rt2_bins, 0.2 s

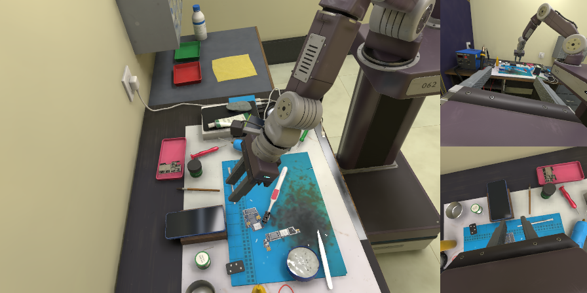R 331 -622 87, 1 -52 -85, -100 -6 3, 38. L 411 102 232, -3 -100 -7, -99 4 -11, 110. Camera 745 -611 699, -67 -4 -74, 6 99 -11

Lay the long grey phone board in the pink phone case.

0 153 156 124 125 125 136 167 128 128 128 128 128 128 0
